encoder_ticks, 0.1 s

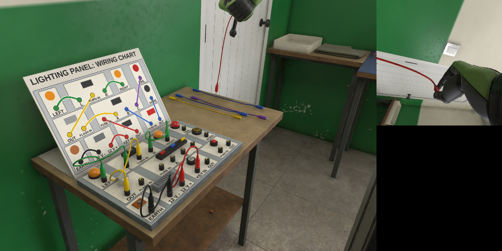R joints -44 86 108 -110 67, 236 -667 1206, -62 -75 -25, 69 -66 30, 0, tips 15 37 124, 16 59 126, 7 45 63, -10 43 55. Torso joints 922. Camera 512 490 1332, -7 -88 -47, -100 8 1
1543,3030,3272,793,2816,0,15,37,124,16,59,126,7,45,63,-10,43,55,922

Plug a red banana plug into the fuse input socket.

1543,3029,3272,793,2816,0,17,50,120,18,46,122,7,45,63,-10,43,56,922
